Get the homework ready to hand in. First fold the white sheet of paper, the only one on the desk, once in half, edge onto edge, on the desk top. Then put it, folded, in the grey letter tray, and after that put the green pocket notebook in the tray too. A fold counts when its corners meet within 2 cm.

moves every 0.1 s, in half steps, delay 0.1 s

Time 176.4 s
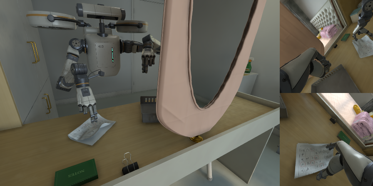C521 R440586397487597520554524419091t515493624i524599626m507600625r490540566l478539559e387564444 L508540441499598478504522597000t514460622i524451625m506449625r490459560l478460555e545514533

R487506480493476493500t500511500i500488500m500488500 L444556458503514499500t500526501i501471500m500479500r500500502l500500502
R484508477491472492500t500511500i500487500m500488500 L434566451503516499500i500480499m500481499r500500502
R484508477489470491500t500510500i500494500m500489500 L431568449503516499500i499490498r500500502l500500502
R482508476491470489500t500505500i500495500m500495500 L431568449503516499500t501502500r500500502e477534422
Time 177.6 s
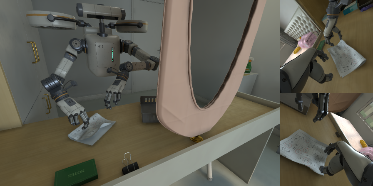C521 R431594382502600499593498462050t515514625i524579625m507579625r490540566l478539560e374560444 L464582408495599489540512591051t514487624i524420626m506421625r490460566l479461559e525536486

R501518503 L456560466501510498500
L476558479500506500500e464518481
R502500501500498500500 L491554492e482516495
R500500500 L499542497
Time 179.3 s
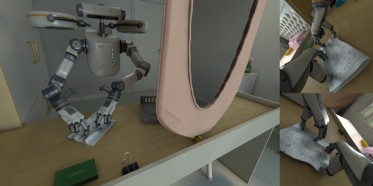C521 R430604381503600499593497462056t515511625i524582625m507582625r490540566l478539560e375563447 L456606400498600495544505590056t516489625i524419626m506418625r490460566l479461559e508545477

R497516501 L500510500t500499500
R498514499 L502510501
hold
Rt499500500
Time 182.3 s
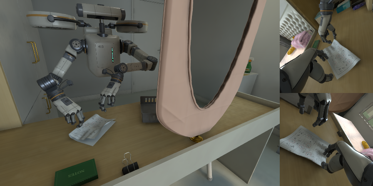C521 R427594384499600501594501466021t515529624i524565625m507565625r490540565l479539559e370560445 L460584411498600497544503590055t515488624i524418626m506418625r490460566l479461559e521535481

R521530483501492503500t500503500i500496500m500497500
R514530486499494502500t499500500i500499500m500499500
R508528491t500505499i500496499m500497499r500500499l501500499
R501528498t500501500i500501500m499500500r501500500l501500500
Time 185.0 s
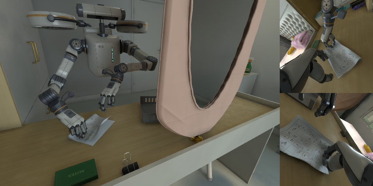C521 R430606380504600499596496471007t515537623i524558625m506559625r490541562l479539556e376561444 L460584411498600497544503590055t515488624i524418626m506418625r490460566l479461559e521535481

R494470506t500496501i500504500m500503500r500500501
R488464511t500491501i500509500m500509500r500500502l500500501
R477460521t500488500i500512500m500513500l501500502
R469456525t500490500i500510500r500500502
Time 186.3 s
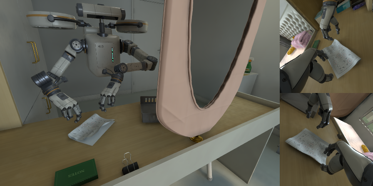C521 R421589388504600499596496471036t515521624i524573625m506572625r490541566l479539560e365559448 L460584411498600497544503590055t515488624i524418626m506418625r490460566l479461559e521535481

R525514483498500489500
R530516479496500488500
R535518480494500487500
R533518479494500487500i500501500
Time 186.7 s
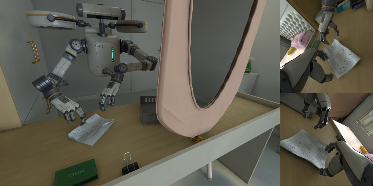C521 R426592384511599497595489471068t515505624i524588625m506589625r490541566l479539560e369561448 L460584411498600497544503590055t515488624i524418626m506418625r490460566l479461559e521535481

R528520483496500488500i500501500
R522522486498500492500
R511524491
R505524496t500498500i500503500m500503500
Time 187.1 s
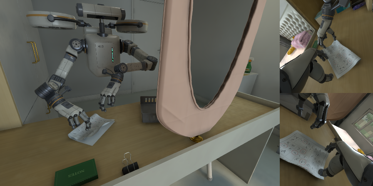C521 R433596380519598495594480472070t515504624i524589625m506589625r490541566l479539560e374562447 L460584411498600497544503590055t515488624i524418626m506418625r490460566l479461559e521535481

R502522497500500507500
R502518497503502514500t500496500i500504500m500505500
R505516496505504518500i500503500m500503500
R505516496505504518500t500494500i500505500m500505500
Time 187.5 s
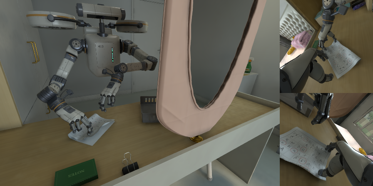C521 R434601380514599496595485471075t515502624i524592625m506592625r490541566l479539560e376562446 L460584411498600497544503590055t515488624i524418626m506418625r490460566l479461559e521535481

R503516495504502512500
R502514497503500509500t500495500i500504500m500504500
R504512498503500507500
R504510498501502506500m500502500
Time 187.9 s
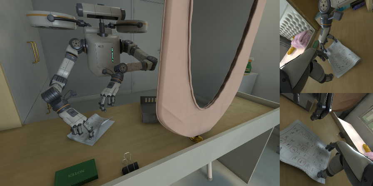C521 R434605379504600499595496469087t515496624i524598625m507597625r490541566l479539560e379561443 L460584411498600497544503590055t515488624i524418626m506418625r490460566l479461559e521535481

hold
hold
hold
hold
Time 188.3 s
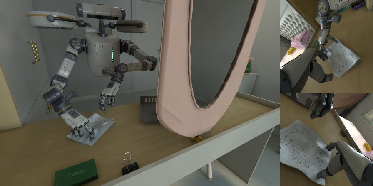C521 R434606378501600500595499469090t515494624i524599625m507599625r490541566l479539560e380561442 L460584411498600497544503590055t515488624i524418626m506418625r490460566l479461559e521535481

hold
hold
hold
hold
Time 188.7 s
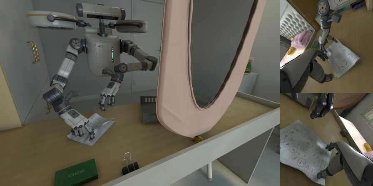C521 R434606378501600500595499469090t515494624i524599625m507599625r490541566l479539560e380561442 L460584411498600497544503590055t515488624i524418626m506418625r490460566l479461559e521535481

hold
R500494500
R500488500
R500480500
R497474501t500506500i500494500m500494500
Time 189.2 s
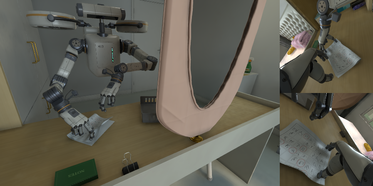C521 R434604379501600500595499469090t515494624i524599625m507599625r490541566l479539560e380561442 L460584411498600497544503590055t515488624i524418626m506418625r490460566l479461559e521535481

R487468508t500512500i500488500m500488500
R477464516t500511500i500488500m500488500
R467460524t500511500i500489500m500488500
R458458530t500511500i500488500m500488500
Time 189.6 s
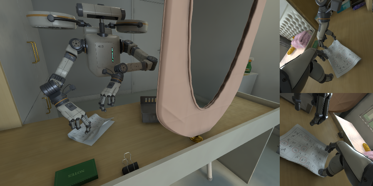C521 R431597381501600499595499468066t515506625i524586625m507587625r490541566l479539560e376560443 L460584411498600497544503590055t515488624i524418626m506418625r490460566l479461559e521535481

R455458532t500511500i500488500m500488500
R458460530t500510500i500495500m500495500
R475474519t500503500i500496500m500495500
R491492506t500503500
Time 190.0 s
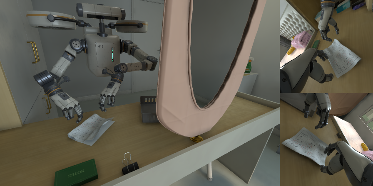C521 R422588387501600499595498469042t515518625i524575626m507575625r490541566l479539560e366559447 L460584411498600497544503590055t515488624i524418626m506418625r490460566l479461559e521535481

Rt500501500m500498500
Rt500507499i499496499m500497499r500500498l500500499
R502502501t500502500i500499500m499500500r500499500l499500500 L502498501
R510506507t500497500i500504500m500504500l500500501 L515486510500496500500
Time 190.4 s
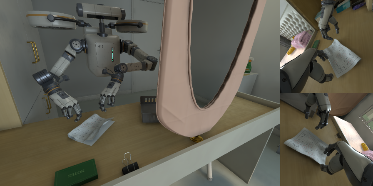C521 R421588388501600499595499469034t515522624i523571625m506572625r490541565l479539559e365558447 L460584411498600497544503590055t515488624i524418626m506418625r490460566l479461559e521535481

R521510512t500488501i500512501m500511501r500500501l500500501 L533470519500492500500
R531514518500498500500t500485500i500514500m500514500 L552454530500486500500
R538520523i500511500m500511500 L564444538501482498500
R541522525499498497500 L569440541501482498500
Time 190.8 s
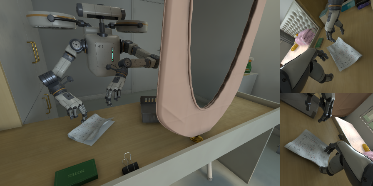C521 R427590391501600500595499469059t515510625i524584626m506584626r490540566l479539560e366560448 L468576416499600497536504593055t515488624i524418626m506418625r490460566l479461559e526533486

R541522525 L569438541503482499500
R541520525 L571438542502482501500
R540522527 L571438542502482501500
R533524522 L571438542503482499500
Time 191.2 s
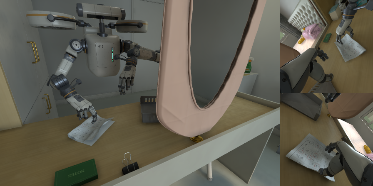C521 R436595396502600499595498470066t515507624i524587626m506588625r490540566l479539560e370563451 L484563425499600497523503597055t515488624i524418626m506418625r490460566l479461559e536526497

R524526514500498500500e518516512 L569438541503482499500
R514526507 L569438541503482499500
R505526503t500497500i500503500m500503500 L572438540503482499500
R500522500 L569440541503482499500e515462558
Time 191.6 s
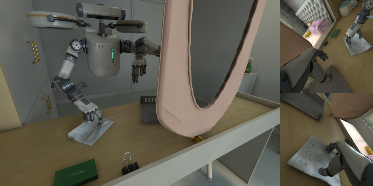C521 R440601399502600500596498471066t515506624i524588626m506588625r490540566l479539560e374566453 L499549435500600498509502600055t515488624i524418626m506418625r490460566l479461559e543518510

R500520500t500495500i500505500m500505500 L566442539501482498500
R502518501i500503500m500503500 L539464524500490500500
R503514499501500503500t500497500i500503500m500503500
R501510498 L501500498
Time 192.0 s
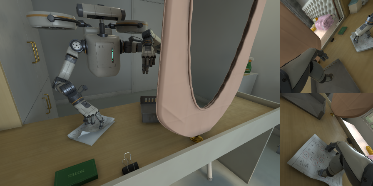C521 R441605399502600500596498471076t515501625i524592626m506592625r490540566l479539560e374568454 L510539441500600498499502600055t515488624i524418626m506418625r490460566l479461559e545512521

R501506498t500499500
L500500500
R500504500
hold
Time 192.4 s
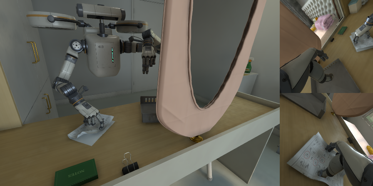C521 R441606399501600500596499471078t515500624i524593626m506593625r490540566l479539560e375568454 L510539441500600498499502600055t515488624i524418626m506418625r490460566l479461559e545512521

hold
hold
Rm500501500
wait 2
R500496500
R500490500
R498482499
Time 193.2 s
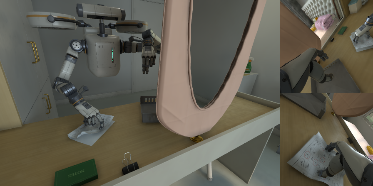C521 R441606399501600500596499471078t515500624i524593626m506593625r490540566l479539560e375568454 L510539441500600498499502600055t515488624i524418626m506418625r490460566l479461559e545512521

R497474501t500505500i500495500m500494500
R489468502t500511500i500489500m500488500
R477464502t500511500i500489500m500488500
R463460505t500501500i500501500m500499500
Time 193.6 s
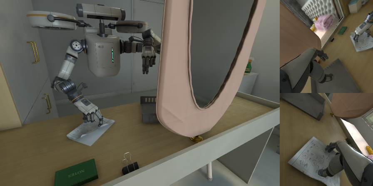C521 R440600399501600500596499471068t515505625i524588626m506588625r490540566l479539560e373566453 L510539441500600498499502600055t515488624i524418626m506418625r490460566l479461559e545512521

R453458505t500505500i500499500m500498500r500500499l500500499
R451456506t500499500r499500500
R453458505t500505500i500495500m500495500r500500499
R473476504t500502500m500498500r500500501
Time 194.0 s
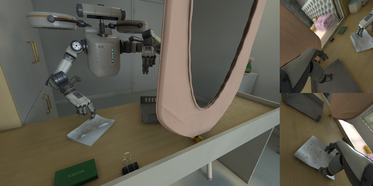C521 R432592400501600499596499471059t515511625i524585626m506583625r490540566l478539560e365563453 L510539441500600498500502600055t515488624i524418626m506418625r490460566l479461559e545512521

R492492502t500503500i500499500m500498500r501500500
Rt500508499i500497499m500496499r500500498l501500499
Rt500501500i500499500m500500499r499500500l501500500
R499502497t500504500i500495500m500495500r500500501
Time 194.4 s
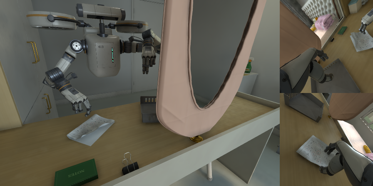C521 R427588401501600500596499471050t515515624i524581626m506579625r491540565l479539559e363562454 L510539441500600498499502600055t515488624i524418626m506418625r490460566l479461559e545512521

R501508488499500497500t500502500i500495500l500500501
R503514478499502494500t500503500i500495500
R506520466497504493500t500504500m500499500r500500499
R504526457497502493500t500499500r499500500
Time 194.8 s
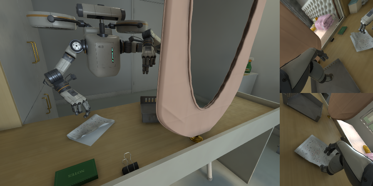C521 R427589398503600499595497470041t515518624i524575625m506574625r490540566l479539560e364562453 L510539441500600498499502600055t515488624i524418626m506418625r490460566l479461559e545512521

R504528455497502491500t499500500
R505528456497504491500t500497500i500503500m500503500
R505528460496504495500
R505528467498504499500t500498500
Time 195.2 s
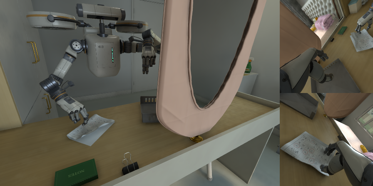C521 R428595390509600498595491469040t515519624i524574626m506574625r490540566l479539560e368563451 L510539441500600498499502600055t515488624i524418626m506418625r490460566l479461559e545512521

R502528482501504503500
R502526494502504508500
R501528498502504511500
R501526498502504511500
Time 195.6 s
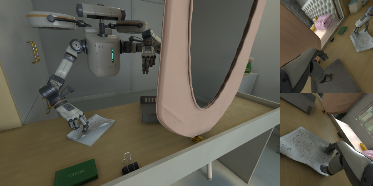C521 R429601384508600498594491466045t515517624i524577626m506577625r490540566l479539560e372563449 L510539441500600498499502600055t515488624i524418626m506418625r490460566l479461559e545512521

R500520500503502507500
R499514502
R497510505500502500500
R494504508500504500500
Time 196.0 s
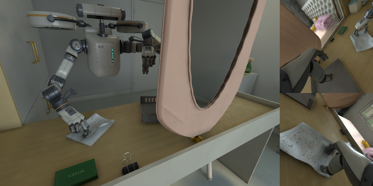C521 R429606384502600500593498464045t515517624i524577626m506577625r490540566l479539560e373563448 L510539441500600498499502600055t515488624i524418626m506418625r490460566l479461559e545512521

R487502516500508500500
R477502523500512500500t501499500i500499500
R467502536500516500500e468510548
R459502547502522501500e462510561
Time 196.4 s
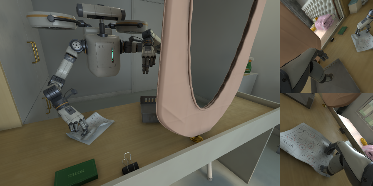C521 R426606387502600499591498459045t514517624i524578626m506577625r490540566l479539560e370565452 L510539441500600498500502600055t515488624i524418626m506418625r490460566l479461559e545512521

R456502552502524501500e460506567
R454502551500524500500
R455502549500524500500
R457502551502524501500
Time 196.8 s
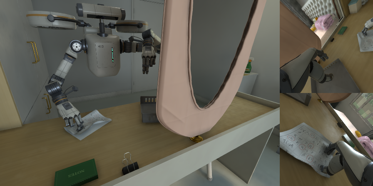C521 R417606397502600499583498444045t515517624i524577626m506577625r490540566l479539560e361566466 L510539441500600498499502600055t515488624i524418626m506418625r490460566l479461559e545512522

R456502552502524501500
R456502552500526500500t501499500i500500499
R454502551500526500500
R455502549503524499500e496492579
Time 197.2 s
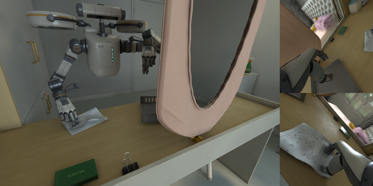C521 R408606407501600498573498431045t515517624i524577626m506577625r490540566l479539560e355565483 L510539441500600498500502600055t515488624i524418626m506418625r490460566l479461559e545512522

R457502551503524499500e500490579
R457502551500524500500t500498501i500500501e503486579
R458502549500522500500e507482577
R461502544502520501500t499498500
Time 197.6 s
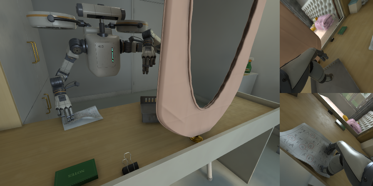C521 R399606418502600498559498419045t516517624i524577625m506577625r490540566l479539560e355563500 L510539441500600498499502600055t515488624i524418626m506418625r490460566l479461559e545512521

R468502534502516501500t499498500
R476502525499512502500
R488502514499508502500
R495500504
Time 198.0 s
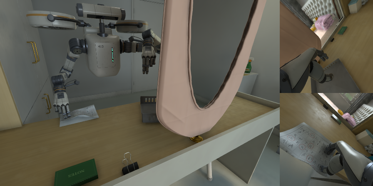C521 R391607427501600498546498411045t515517625i524576626m506577625r490540566l479539560e356559512 L510539441500600498499502600055t515488624i524418626m506418625r490460566l479461559e545512521

hold
Ri500501500
hold
Rt499498500i500503500m500501500
R501504503493500496500
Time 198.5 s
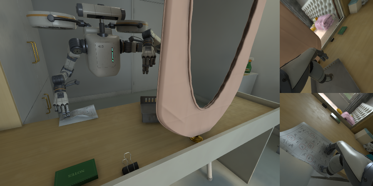C521 R390606427501600498545498411046t515516625i524577626m506577625r490540566l479539560e357559513 L510539441500600498499502600055t515488624i524418626m506418625r490460566l479461559e545512521

R499506504484500492500t499497500i500504500m500502500
R497508508477500487500t500497500m500501500
R497510508474500485500
R497510505471500486500t501500500i500499500
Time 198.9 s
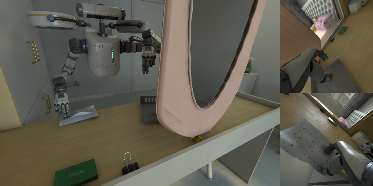C521 R390608428508599485545483412051t514514625i524580626m506579625r490540566l479539560e357555519 L510539441500600498499502600055t515488624i524418626m506418625r490460566l479461559e545512521

R497510505471500486500t501501500
R497510505473500487500
R495510504474502488500
R494510506476502489500t500501500i500499500
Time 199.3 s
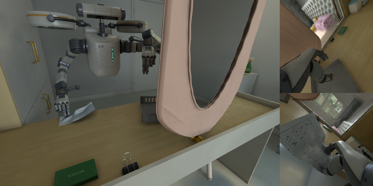C521 R390610428518592465542460418050t515514625i524579625m506579625r490540566l479539560e349545520 L510539441500600498499502600055t515488624i524418626m506418625r490460566l479461559e545512521

R494510506478502490500
R496508507479500488500
R494506508481500490500
R496506509482500491500
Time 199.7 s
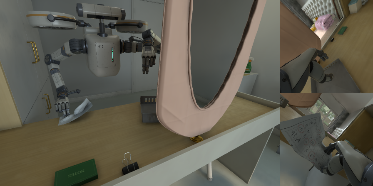C521 R389611430525583450538444426049t515515625i524579625m506579625r490540566l479539560e336537506 L510539441500600498499502600055t515488624i524418626m506418625r490460566l479461559e545512521

R496506509482500491500t500499500
R497506508486500493500
R498504506491500496500
R501502503495500497500
